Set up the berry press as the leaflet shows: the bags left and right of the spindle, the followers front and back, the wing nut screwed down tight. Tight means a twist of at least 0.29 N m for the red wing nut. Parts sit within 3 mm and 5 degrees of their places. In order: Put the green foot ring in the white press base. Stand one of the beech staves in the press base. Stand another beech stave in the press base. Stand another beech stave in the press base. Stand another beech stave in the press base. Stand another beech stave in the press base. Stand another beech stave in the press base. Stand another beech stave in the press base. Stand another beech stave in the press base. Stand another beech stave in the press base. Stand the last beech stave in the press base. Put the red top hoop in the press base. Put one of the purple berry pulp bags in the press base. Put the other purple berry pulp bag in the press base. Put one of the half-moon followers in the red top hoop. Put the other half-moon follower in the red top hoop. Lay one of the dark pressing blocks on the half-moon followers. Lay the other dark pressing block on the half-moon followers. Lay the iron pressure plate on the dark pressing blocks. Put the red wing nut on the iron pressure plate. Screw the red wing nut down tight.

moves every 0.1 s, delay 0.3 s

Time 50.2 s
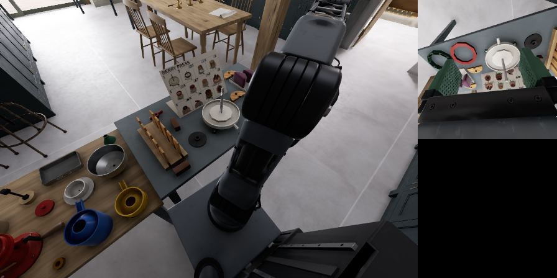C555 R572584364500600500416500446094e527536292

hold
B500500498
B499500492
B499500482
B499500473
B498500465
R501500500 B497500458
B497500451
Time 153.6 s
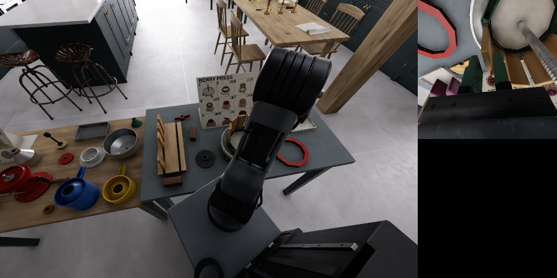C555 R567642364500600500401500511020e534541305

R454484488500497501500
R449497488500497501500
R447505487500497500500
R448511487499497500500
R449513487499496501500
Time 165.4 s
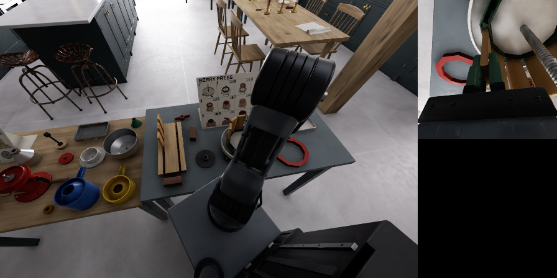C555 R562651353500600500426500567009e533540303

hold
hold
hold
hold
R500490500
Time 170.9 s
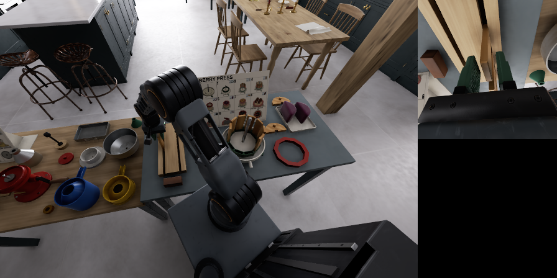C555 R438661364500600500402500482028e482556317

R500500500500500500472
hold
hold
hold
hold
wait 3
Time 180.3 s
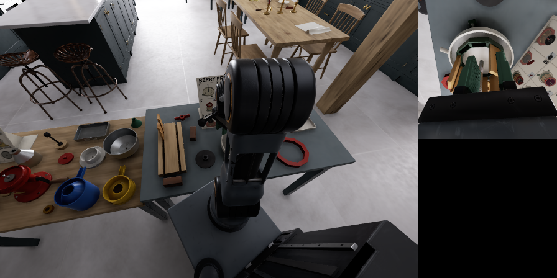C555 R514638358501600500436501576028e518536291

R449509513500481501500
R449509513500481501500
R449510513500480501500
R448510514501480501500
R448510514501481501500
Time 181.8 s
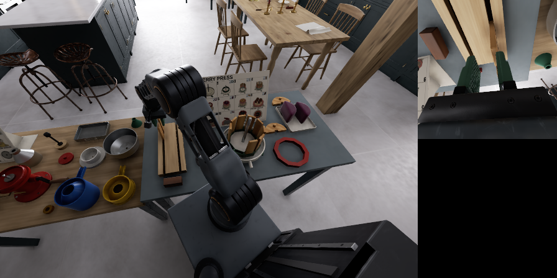C555 R438652379500600500401500486028e484559322

R500500500
hold
hold
R500502500
R500504500
R500505500
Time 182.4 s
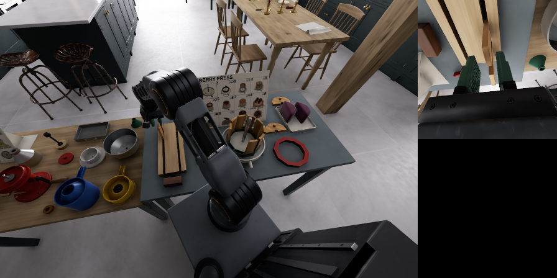C555 R435653379500600500402500482028e482560323

R500505500
R500505500
R500505501
R500505501
R500505500
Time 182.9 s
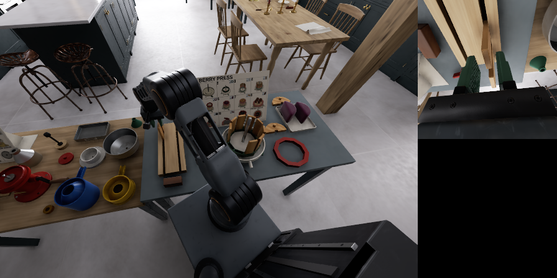C555 R435655379500600500402500482028e482561324

R500506500
R500506500
R500505500
R500505500
R500505500
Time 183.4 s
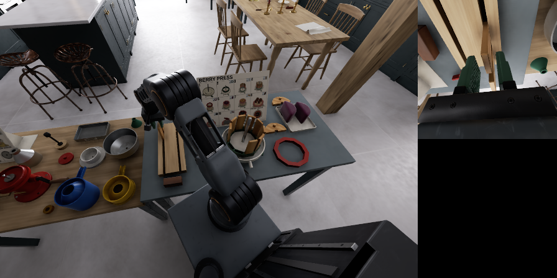C555 R435658380500600500402500482028e481563325

R500505500
R500505500
R500505500
hold
hold
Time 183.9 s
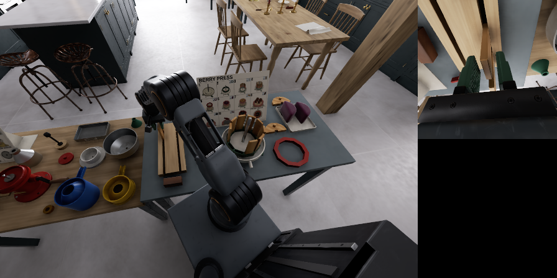C555 R435660380500600500402500482028e480564325

R500499500500500500472
hold
R500500500
hold
hold
hold
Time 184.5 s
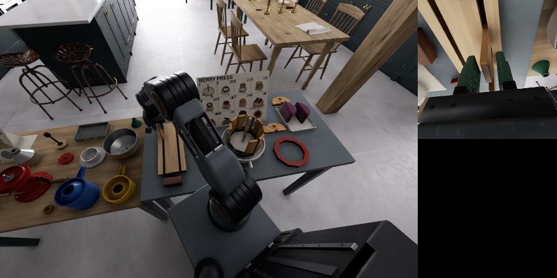C555 R435662380500600500402500482028e480564326

hold
hold
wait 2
R500490500
R501479500
R503467499500499500500
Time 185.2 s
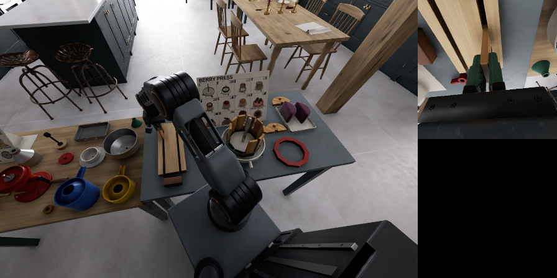C555 R435662380500600500402500482009e480564326

R508460498500498500500
R521461494500495500500
R534468490500491500500
R543474487500489500500
R547479486499488499500
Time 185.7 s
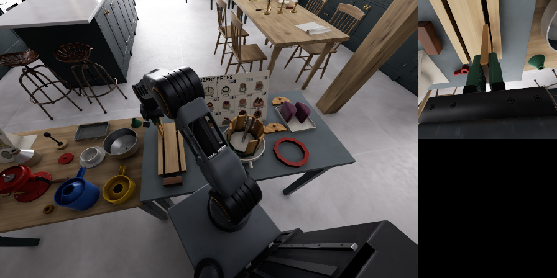C555 R437648379500600500402500480009e484558321

R548481485499487499500
R548482486500487499500
R549482485500487499500
R550482486500487500500
R550482486499487500500
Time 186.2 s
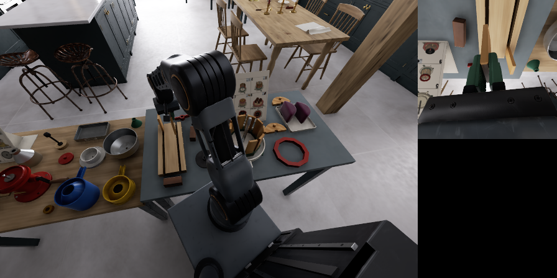C555 R459634372499600500408500461009e499544309

R549482486499487499500
R549482486500487499500
R549482485500487499500
R549482485500487499500
R550482486500487499500
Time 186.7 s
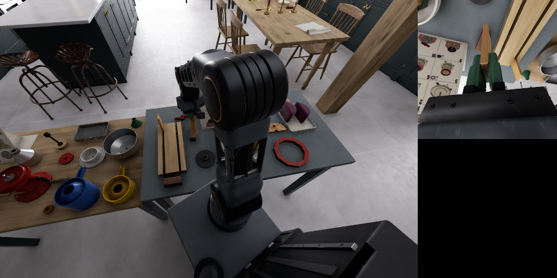C555 R486624364499600500421499439009e513537293

R550482487500487499500
R549482487500487499500
R549483486499487499500
R549487486499487499500
R544501488500488499500
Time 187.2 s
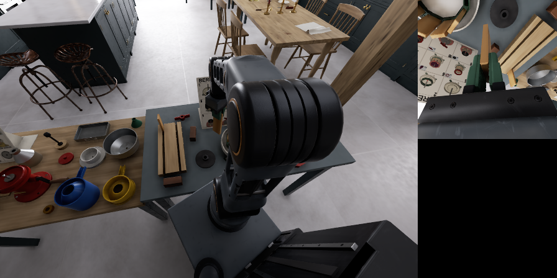C555 R513614356499600501438500422009e519535277

R537518490500490499500
R523535494500494499500
R509547498
R502550500
R500547500
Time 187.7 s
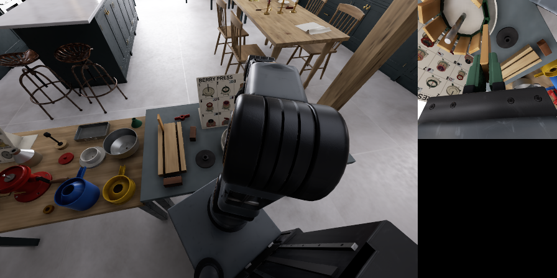C555 R537613349499600500457500410009e517535271

R500539499
R499528500
R499517500
R500510499
hold
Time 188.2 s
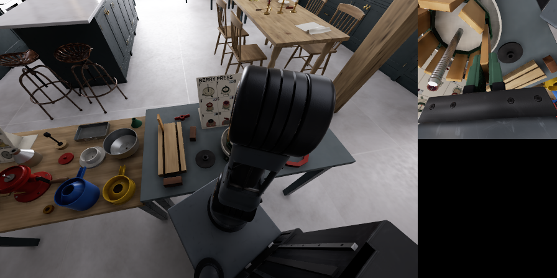C555 R539637348500600500459500409009e521535284

R500501500
hold
hold
hold
R500502501
R499504501
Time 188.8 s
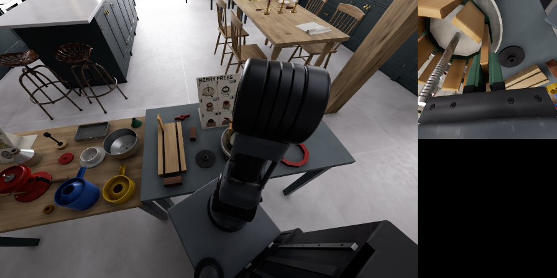C555 R539643348500600500458500409009e522535288

R499504500
R500504500500499500500
R500505500
R500505501
R500505500
R500505500
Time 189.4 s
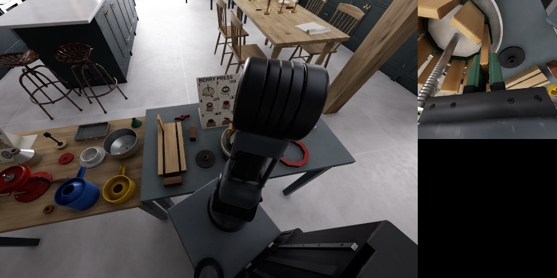C555 R539644348500600500459500409009e522536289

R500506500
R500505500
R500505500
R500505500
R500505500
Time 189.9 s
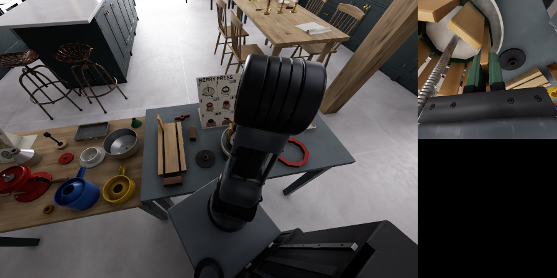C555 R539647348500600500459500409009e523536292

R500504500
R500504500
R500504500
R500503500
R500500500
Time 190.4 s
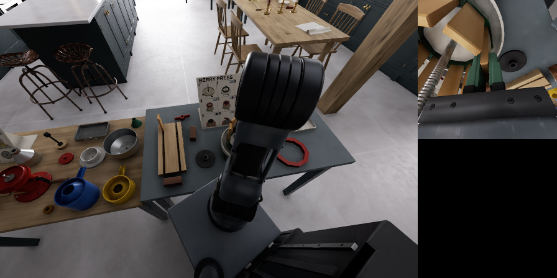C555 R539650348500600500459500409009e524537294

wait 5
R500500500500500500515
R500500500500500500511
hold
hold
hold
hold
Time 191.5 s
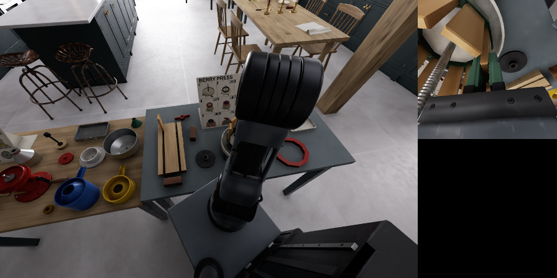C555 R539651348500600500459500409009e524537295

hold
hold
hold
hold
R500491500
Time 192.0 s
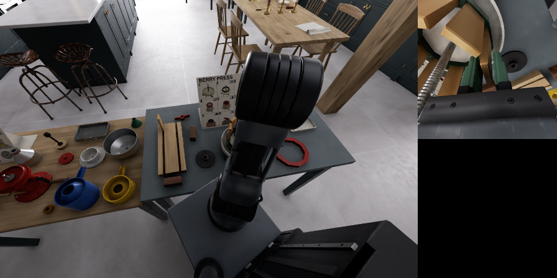C555 R539651348500600500459500409020e524537295

R500480501
R498469501500501500500
R493464502500502500508
R479470508500505500500
R465483515499509500500
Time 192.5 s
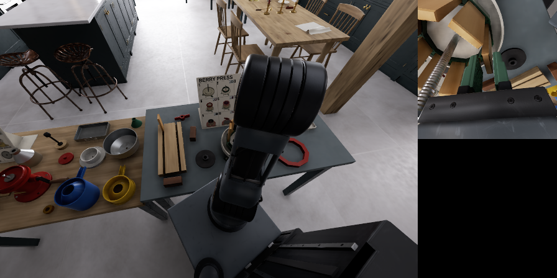C555 R539645349500600500459500409020e523536291

R457496520499511500500
R454506520500512501500
R453510520500512501500
R452510520500512501500
R453510520500513501500
